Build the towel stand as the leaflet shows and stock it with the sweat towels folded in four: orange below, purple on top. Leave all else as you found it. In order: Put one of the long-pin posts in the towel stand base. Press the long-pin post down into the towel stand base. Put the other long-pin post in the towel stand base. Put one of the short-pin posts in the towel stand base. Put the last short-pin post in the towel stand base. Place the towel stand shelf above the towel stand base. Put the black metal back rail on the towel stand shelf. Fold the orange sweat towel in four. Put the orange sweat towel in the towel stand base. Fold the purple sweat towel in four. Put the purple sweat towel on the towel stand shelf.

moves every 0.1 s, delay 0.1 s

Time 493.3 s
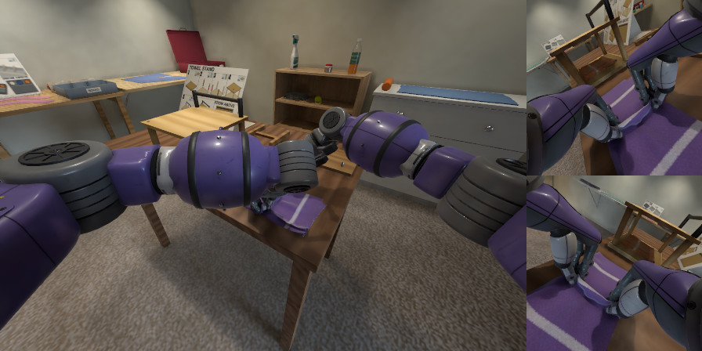C535 R511587361489598487409495541000t515537625i522551626m504552625r488548622e570540294 L498587343509598515568505427000t515462626i521448626m504448626r488453622e439537298 E500535

R501497501t502524491i497485494 L500497500t502475490i499515494m500508496
R501494501 L500494500i498515494
R501490501t504524491 L500490499t501474490
R501488501 L499488499
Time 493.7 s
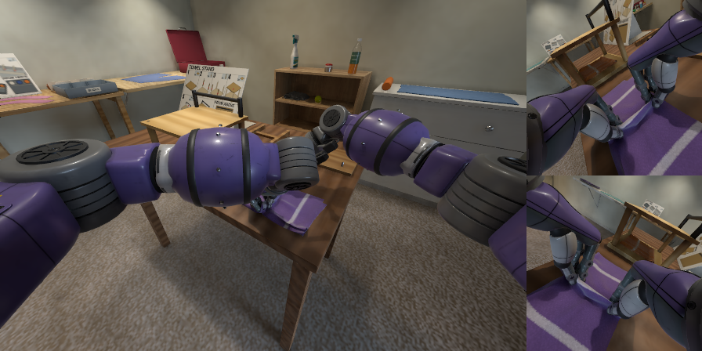C535 R512585361489598486409495541000t513537625i517551626m504552625r488547622e570540294 L499585343509599515568505427000t516462626i524449626m504449625r488453622e439536298 E500535

R501485501e500489501 L500485499m501507497e499489500
R501483500 L500483499e500482500
R502478500 L500478499i497515494e500475499
R502473500500500501500 L500472500501500501500e500475499
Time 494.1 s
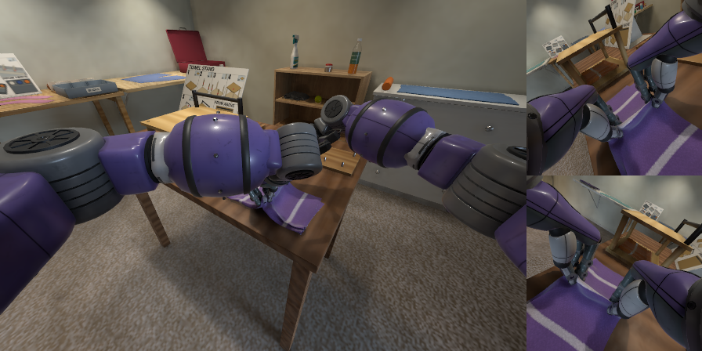C535 R511580361489598486409495541000t513537625i517551626m504552625r488547622e570536294 L499579343509599515568505427000t516462626i523449626m504449626r488453622e439532298 E500535

R501469500 L499470500e500471497
R501470501500501501500 L499471500i494512495e499473496
R501467501501501501500 L499468500501501500500e500476496
R501471500501502501500 L499472500501502501500e499489498
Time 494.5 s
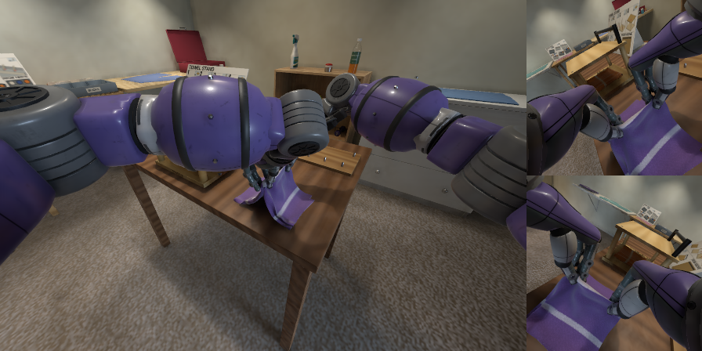C535 R512568361488598486409494541000t513537625i517551626m504552625r488547622e570530294 L498568343508598516568506427000t516462626i526450625m504449626r488453622e439520297 E500535

R501470501501503502500 L499471501501503502500t502474490i496514494
R502471500501505502500 L498470501501504502500
R502470500501506502500 L497470502502505502500
R502470500501507502500 L496470503502507502500
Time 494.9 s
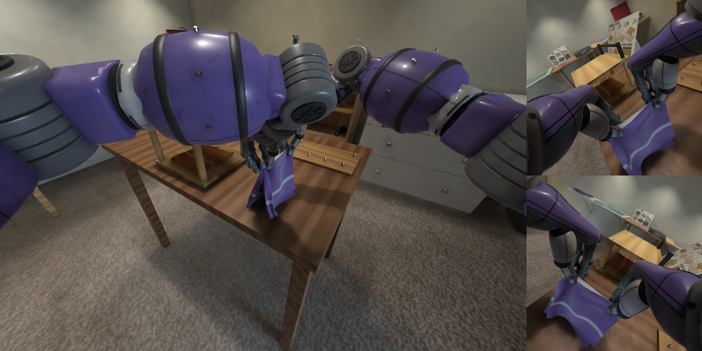C535 R512555361485598488411492545000t513537625i517551626m504552625r488547622e572525293 L498555344507598517565509424000t516461626i525449626m504449626r488453622e439515296 E500535

R501470500502510502500 L495471504501510501500
R501470500502512502500 L493471506501512501500
R500472500502514502500e510482492 L492472507502514501500e483487492
R499475501501514501500e508481492 L491474509502514501500
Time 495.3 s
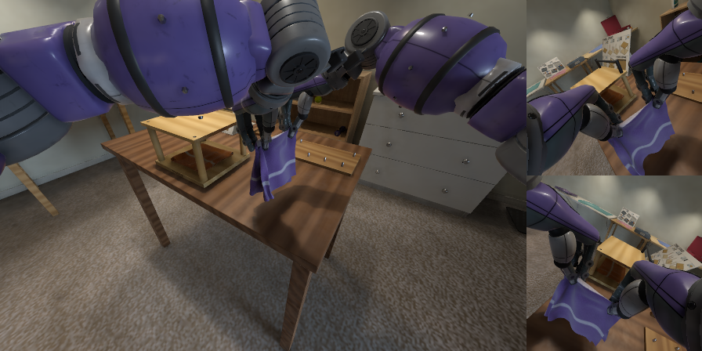C535 R512543361481598493418488557000t513537625i517551626m504552625r488547622e575519291 L496543345507598518554511417000t516461626i526449626m504449626r488453622e434509294 E500535

R499476500501514501500 L491475509502514501500
R499477500501513501500 L491477508501513501500
R498479500501512501500 L492478508501513501500
R497478500501512500500 L492478509501513500500
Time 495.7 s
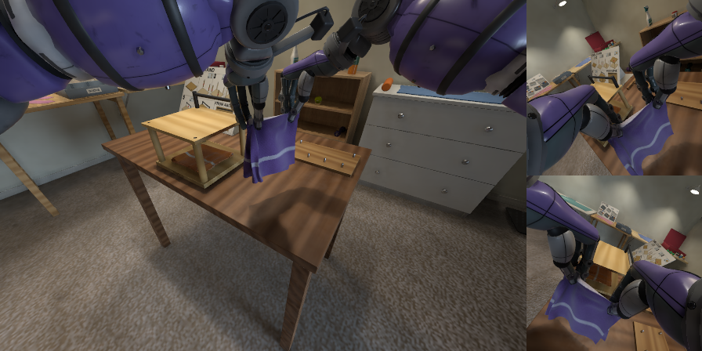C535 R512532362478598499433486573000t513537625i517551626m504552625r488547622e578511287 L492532350509598518534514407000t517461626i526449626m504449626r488453622e427505291 E500535

R496479500501513500500 L491479510501513500500
R496480500501513500500 L491480510501513500500
R496481500501513501500e497482494 L492481510502513500500
R496483500501512500500 L493483510501512500500
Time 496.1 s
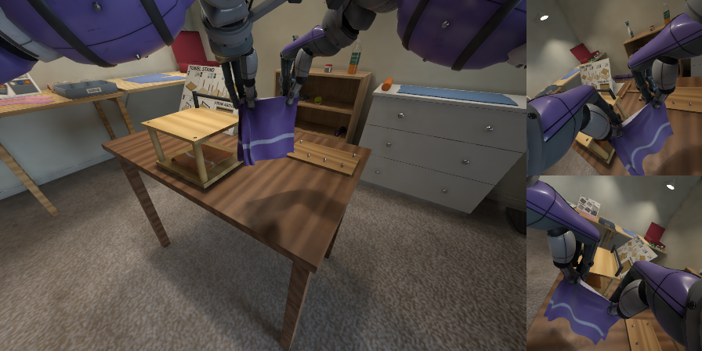C535 R510524362478598504446485583000t512537625i517551626m504552625r488547622e578507286 L490524353512598518518516403000t516461626i526449626m504449626r488453622e423505289 E500535

R495484500501512500500 L492484511501512500500
R494485500501512500500e493493500 L493484510501513500500
R493487500501513500500e492497502 L492486510501513500500
R493488500501513500500e491498503 L492488510501513500500
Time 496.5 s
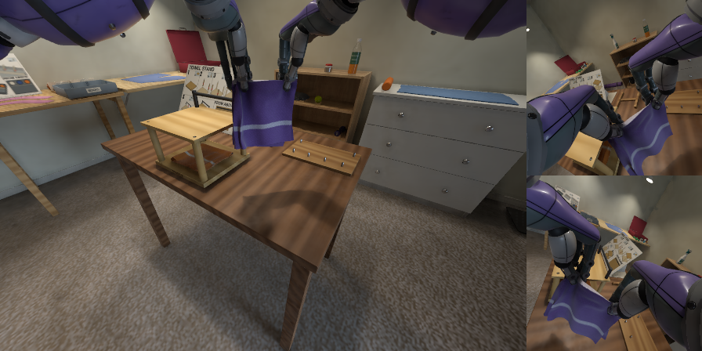C535 R508516362479597509462483591000t512537625i517551626m504552625r488547622e576500284 L487516357515597517500517401000t516461626i526449626m504449626r488453622e421504288 E500535

R494488500501512500500e489497503 L492490511501512500500
R493489500501512500500e488497503 L493490511501512499500e499500500
R493490501501513500500e486497504 L493490511501513499500
R493490501501512500500e485497504 L492491511501512500500
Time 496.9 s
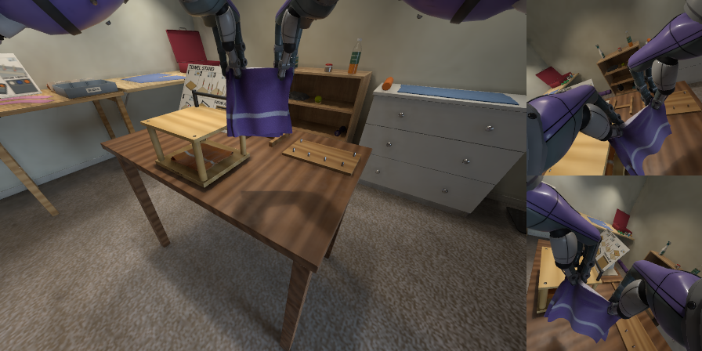C535 R505510362481597515482482597000t512537625i517551626m504552626r488547622e570498286 L483510362518597514479518404000t516461626i526449626m504449626r488453622e420504288 E500535

R494493501500510499500e486499504 L493494510501510500500
R495494501500509499500e488498503 L495494508501509500500
R496496500501507500500e491499503 L497496505500507500500
R497499500500505500500e494502503 L498498504500504500500
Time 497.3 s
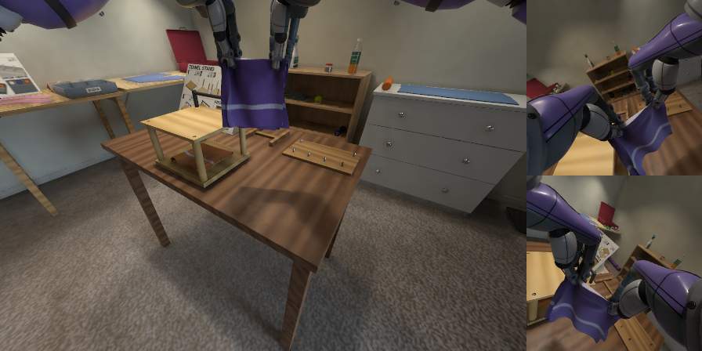C535 R503508363484597518495481598000t512537625i517551626m504552626r488547622e565498287 L481508366520597513467519408000t516461626i526449626m504449626r488453622e421505289 E500535

R498500500e496502502 L499499502500502500500
hold
hold
hold
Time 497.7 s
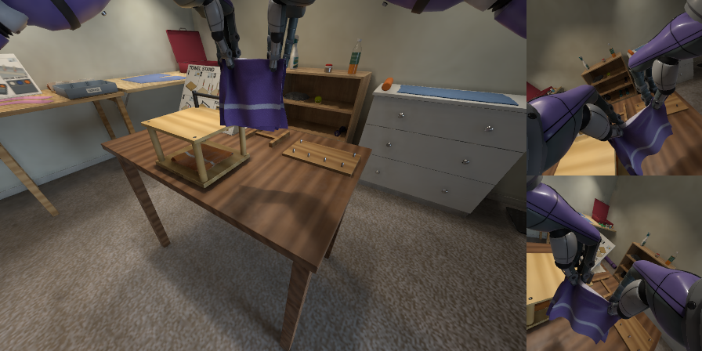C535 R502508363484597518500481598000t512537625i517551626m504552626r488547622e564499288 L480508367521597512463519409000t516461626i526449626m504449626r488453622e422505289 E500535

hold
L500500500
hold
hold
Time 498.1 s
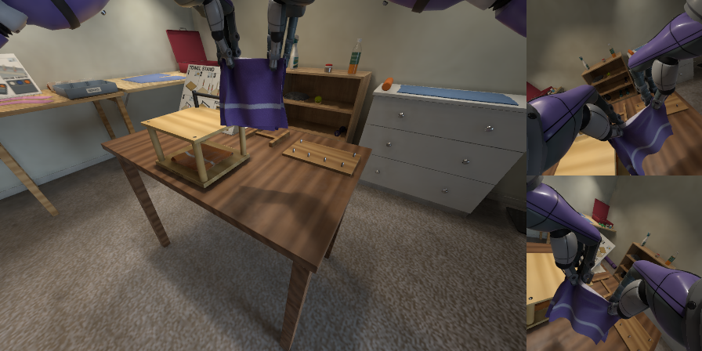C535 R502508363484597518499481598000t512537625i517551626m504552626r488547622e564499288 L480507367521597512463519409000t516461626i526449626m504449626r488453622e422505289 E500535

hold
hold
hold
hold
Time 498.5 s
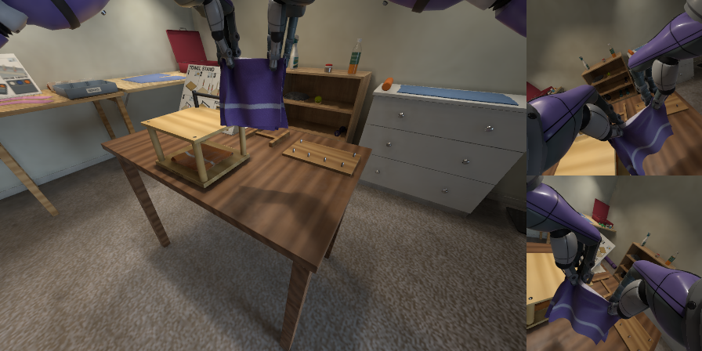C535 R502508363484597518499481598000t512537625i517551626m504552626r488547622e564499288 L480507367521597512463519409000t516461626i526449626m504449626r488453622e422505289 E500535

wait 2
B500501500
B501503499
B501505497
B502508496
B502511495
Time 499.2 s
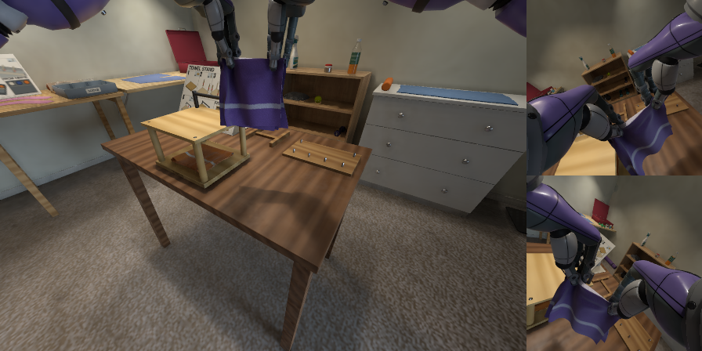C535 R502508363484597518499481598000t512537625i517551626m504552626r488547622e564499288 L480507367521597512463519409000t516461626i526449626m504449626r488453622e422505289 E500535

B503514494
B503516492
B504518491
B505521489
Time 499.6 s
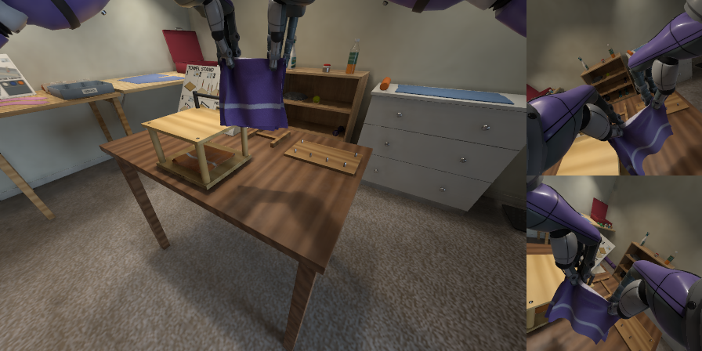C535 R502508363484597518499481598000t512537625i517551626m504552626r488547622e564499288 L480507367521597512463519409000t516461626i526449626m504449626r488453622e423505289 E500535

B505524488
B506526488
B506527487
B506529486
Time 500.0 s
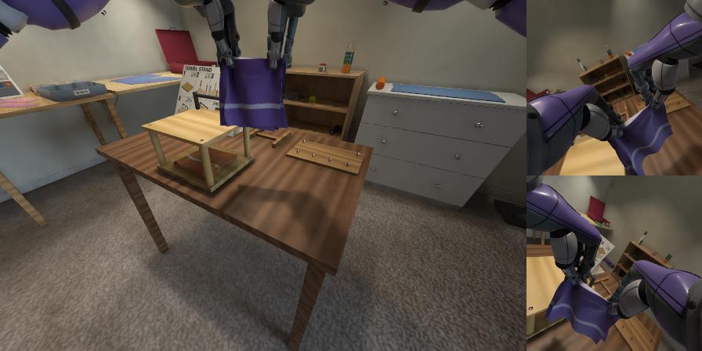C535 R502508363484597518499481598000t512537625i517551626m504552626r488547622e564499288 L480507367521597512463519409000t516461626i526449626m504449626r488453622e422505289 E500535

B507531485
B508534484
B508535483
B508536482
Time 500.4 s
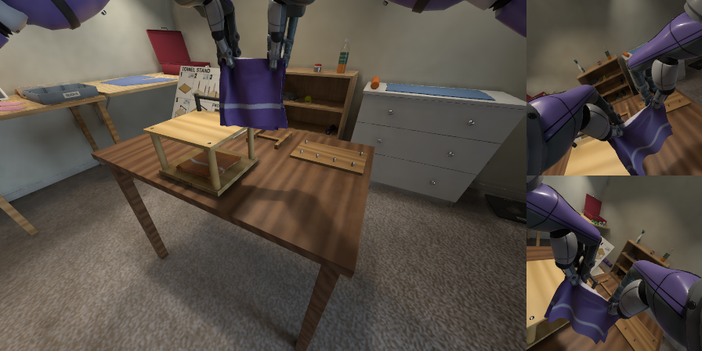C535 R502508363484597518499481598000t512537625i517551626m504552626r488547622e564499288 L480507367521597512463519409000t516461626i526449626m504449626r488453622e422505289 E500535

B508537482
B509538482
B509539481
B509540480
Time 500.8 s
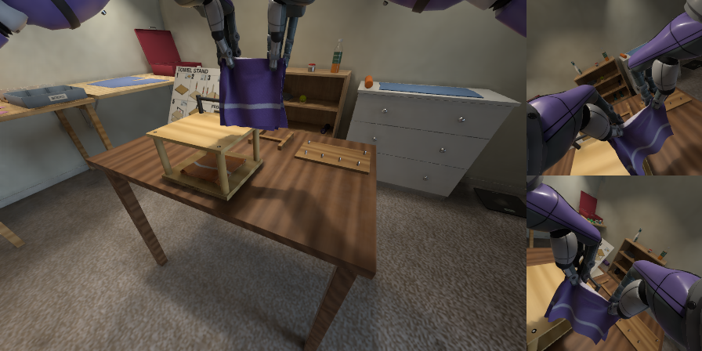C535 R502508363484597518499481598000t512537625i517551626m504552626r488547622e563499288 L480507367521597512463519409000t516461626i526449626m504449626r488453622e422505289 E500535

B509541480
B509540481
B510541480
B510541480
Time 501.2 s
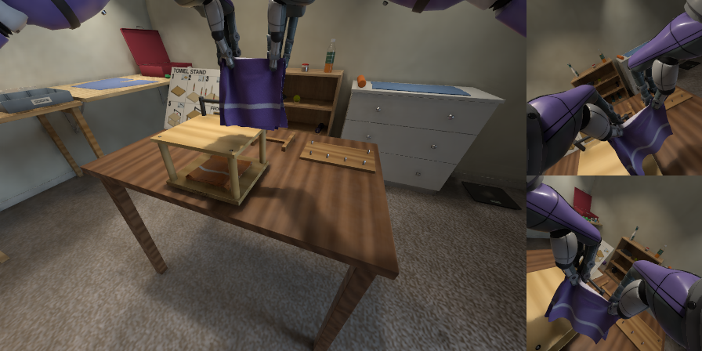C535 R502508363484597518499481598000t512537625i517551626m504552626r488547622e564499288 L480507367521597512463519409000t516461626i526449626m504449626r488453622e422505289 E500535

B509540480
B509540481
B509540481
B509538481
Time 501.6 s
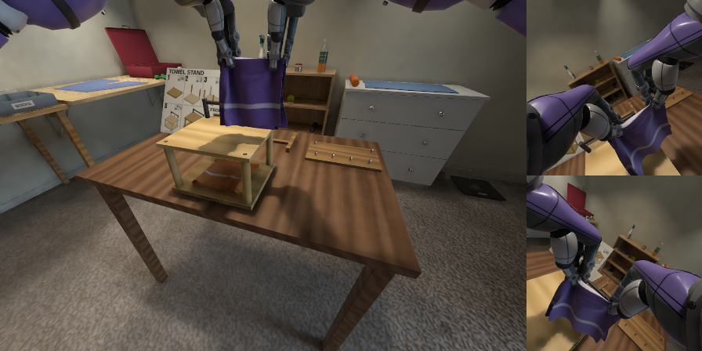C535 R502508363484597518499481598000t512537625i517551626m504552626r488547622e562499288 L480507367521597512463519409000t516461626i526449626m504449626r488453622e421505290 E500535

B508537482
B508537482
B508535483
B508533484
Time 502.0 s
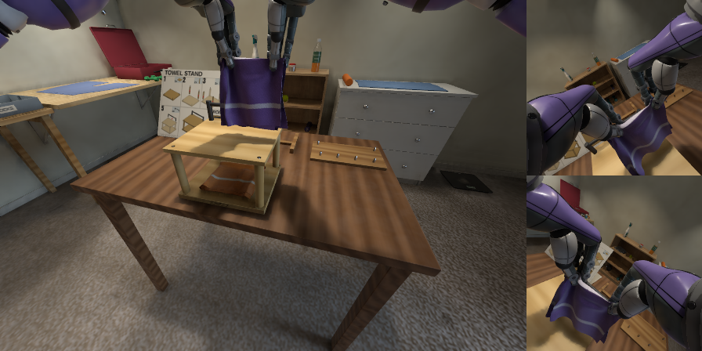C535 R502508363484597518499481598000t512537625i517551626m504552626r488547622e563499288 L480507367521597512463519409000t516461626i526449626m504449626r488453622e422505289 E500535

B507532485
B506530485
B506528486
B506526488
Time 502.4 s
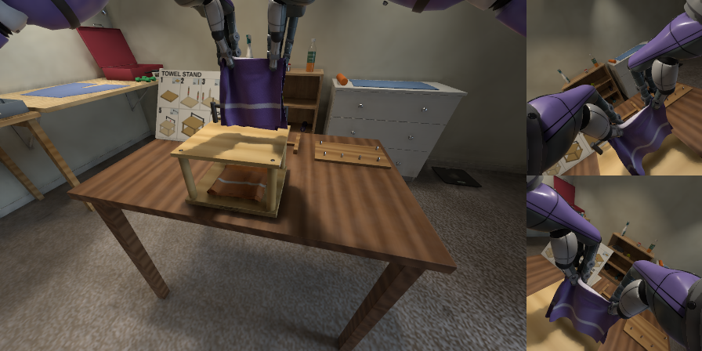C535 R502508363484597518499481598000t512537625i517551626m504552626r488547622e564499288 L480507367521597512463519409000t516461626i526449626m504449626r488453622e423505289 E500535

B506524489
B505522489
B504519490
B503517492
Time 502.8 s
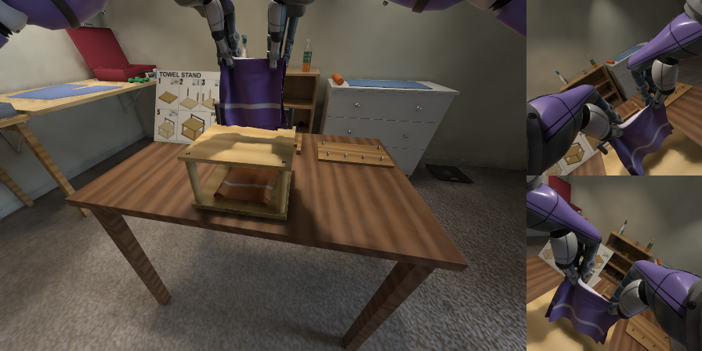C535 R502508363485597518499481598000t512537625i517551626m504552626r488547622e564499288 L480507367521597512463519409000t516461626i526449626m504449626r488453622e423505289 E500535

B503514493
B502511495
B502508496
B501506497
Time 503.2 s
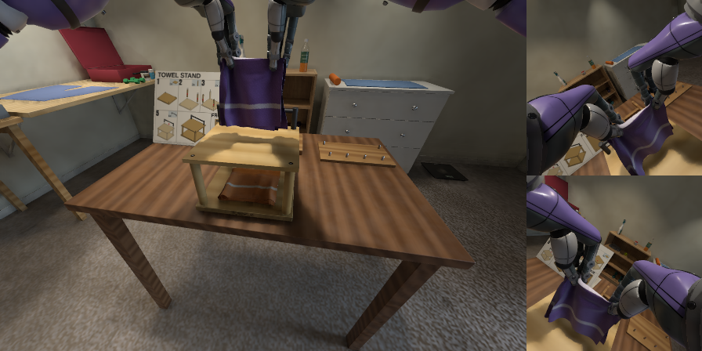C535 R502508363485597518499481598000t512537625i517551626m504552626r488547622e563499288 L480507367521597512463519409000t516461626i526449626m504449626r488453622e422505289 E500535

B501504498
hold
hold
hold
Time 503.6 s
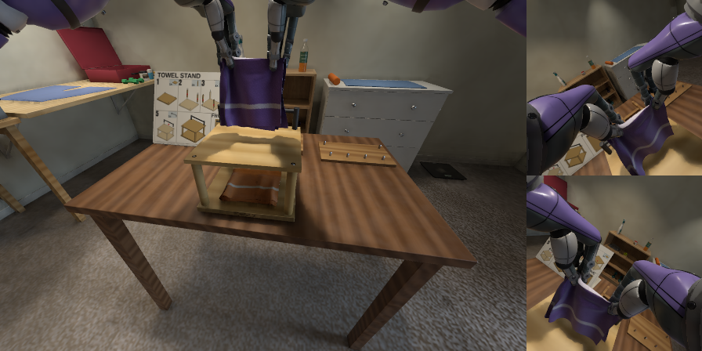C535 R502508363485597518499481598000t512537625i517551626m504552626r488547622e564499288 L480507367521597512463519409000t516461626i526449626m504449626r488453622e423505289 E500535

hold
hold
hold
hold
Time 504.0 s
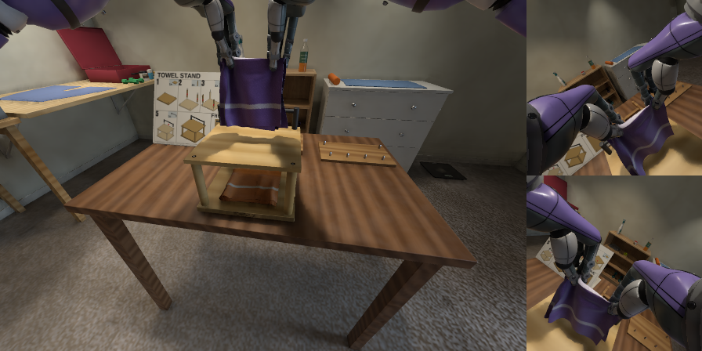C535 R502508363484597518499481598000t512537625i517551626m504552626r488547622e564499288 L480507367521597512463519409000t516461626i526449626m504449626r488453622e422505289 E500535

hold
hold
hold
hold
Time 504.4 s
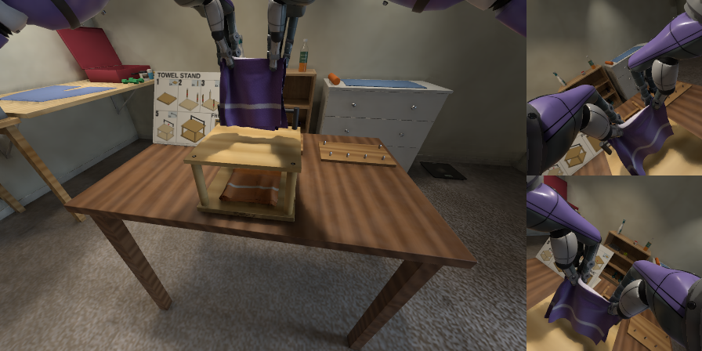C535 R502508363484597518499481598000t512537625i517551626m504552626r488547622e564499288 L480507367521597512463519409000t516461626i526449626m504449626r488453622e422505289 E500535

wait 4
R501499504501499500500 L500501505501499500500
R501499510502498500500 L500503510502499500500
R502502516503499500500 L501504516503499500500
R502504521503499500500 L502505521503499499500
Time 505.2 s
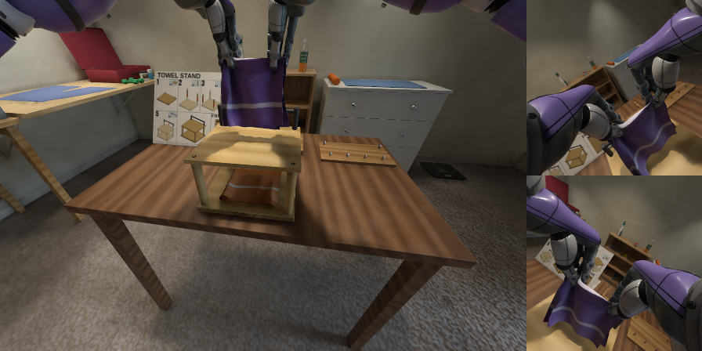C535 R502507365484597520498480598000t512537625i517551626m504552626r488547622e563499288 L480508370521597514464521409000t516461626i526449626m504449626r488453622e423505290 E500535

R502506522503499499500 L502506522503499499500
R502508521504500499500 L501508521504499500500
R502510517504500500500 L501510517504499500500
R502512513504499500500 L502512512504499499500
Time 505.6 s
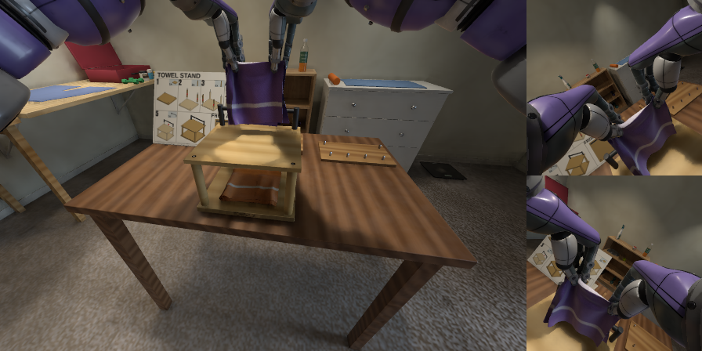C535 R503510374485596524497475597000t512537625i517551626m504552625r488547622e560502290 L481511379521596519465525410000t516461626i526449626m504449626r488453622e429507292 E500535

R501512506504499499500 L500512505504500499500
R500512498504500499500 L498512499504500499500
R498512490504500500500 L498512491504500500500
R498512485505500500500e519503496 L498512485505500500500
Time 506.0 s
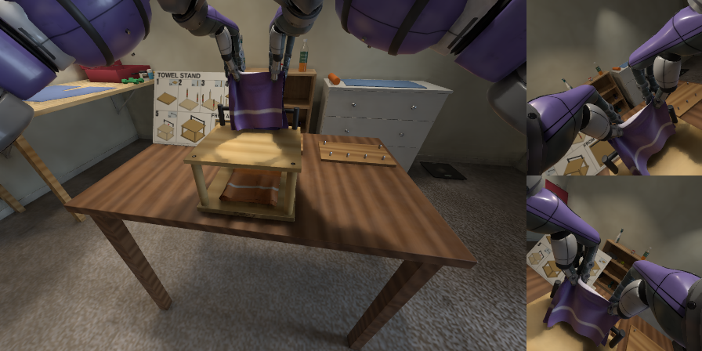C535 R503515376486594529496470595000t512537625i517551626m504552625r488547622e562505291 L481516380522594524466531411000t516461626i526449626m504449626r488453622e426511293 E500535

R498512480505500500500 L497512480505500499500e468510490
R497513477504500499500 L495512477504500499500e468508487
R496513476504500499500 L495511475504500499500
R496515475504500499500 L495515476504500499500
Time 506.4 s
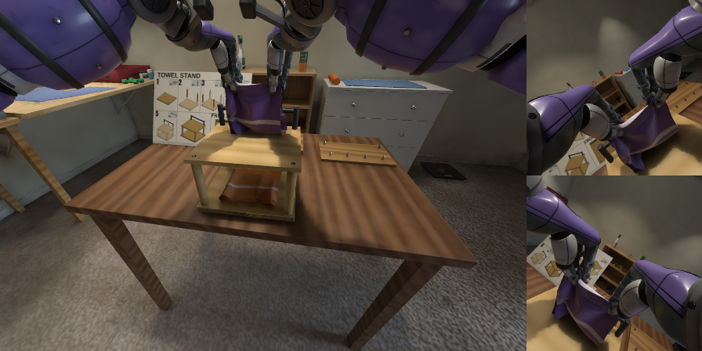C535 R502520368486592536496463593000t512537625i517551626m504552625r488547622e571506289 L480520372523592531467537413000t516461626i526449626m504449626r488453622e413515289 E500535

R496514477504500499500 L496514477504501499500
R496515480504500499500 L496515478504501499500
R497510488 L497509486
L499504496
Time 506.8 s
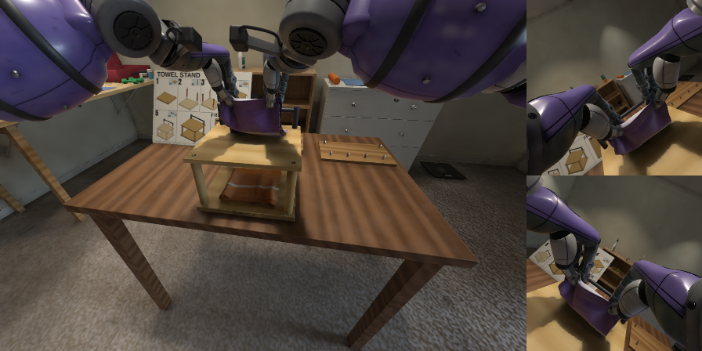C535 R500526359488590542495457590000t512537625i517551626m504552626r488547622e576509288 L478526362524590537467544416000t516461626i526449626m504449626r488453622e403520283 E500535

hold
hold
hold
R500502494501500500500 L500501494501500500500
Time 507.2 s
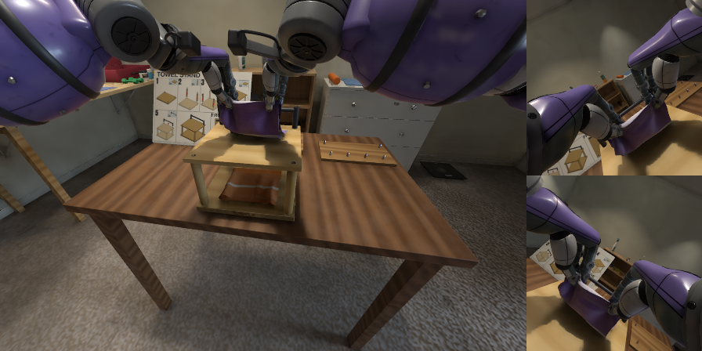C535 R500526358488590542495457590000t512537625i517551626m504552626r488547622e576509288 L478527362524590537467543416000t516461626i526449626m504449626r488453622e402521282 E500535

R500504488502500500500 L500503488502500500500
R500506483503500500500 L500506483503500500500
R500507480504500499500e508499496 L500509481504500499500
R500510480504500499500 L499511480505500499500
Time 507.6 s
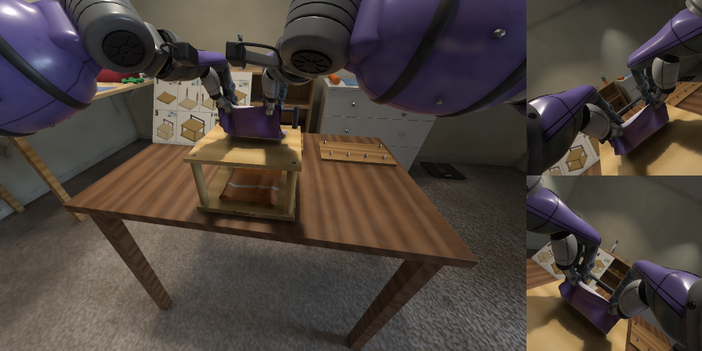C535 R500529352488588546495453588000t512537625i517551626m504552626r488547622e579510286 L478529356525588541467547418000t516461626i526449626m504449626r488453622e397524279 E500535

R500511481505500499500 L499512480505500500500
R500514483504500499500 L499515481504500500500
R499514484504500499500 L499516484504500499500
R499515486504500499500 L499516487504500499500
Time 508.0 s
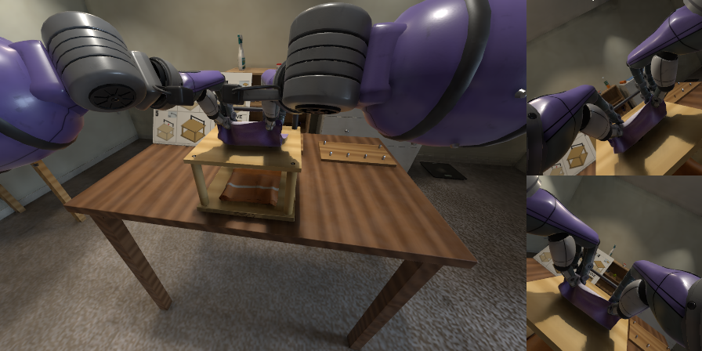C535 R500533345489585551494448585000t512537625i517551626m504552626r488547622e581512286 L478534349525585546468552421000t516461625i526449626m504449626r488453622e393527276 E500535

R499516489503500499500 L499517490503501500500e492508492
R499516492502500500500e500506501 L499516492502501500500e494506493
R499516494501500500500e500505502 L498515494
R499514496e499505502 L498513496
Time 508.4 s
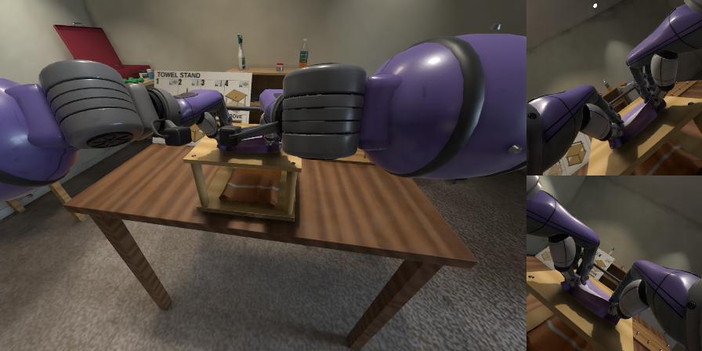C535 R499540341489583555494444583000t512537625i517551626m504552626r488547622e582515287 L477541345526583550468556424000t516461625i526449626m504449626r488453622e390531273 E500535

R498512498 L499511499500500500500
R499507500 L499506500
R500504500 L499503500
R500503500
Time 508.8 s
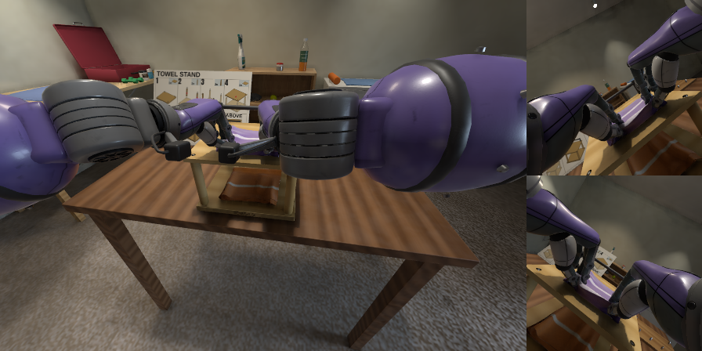C535 R499543340489583555494444583000t512537625i517551626m504552626r488547622e581516287 L477544344526582550468556424000t516461625i526449626m504449626r488453622e389533271 E500535

hold
L500501500
L500501500
Rt505524491 Lt501476490i494514494
R500498500t504514494i503493497m500501498r499506501 L500498500t500486494i495508497m500500498r499493501
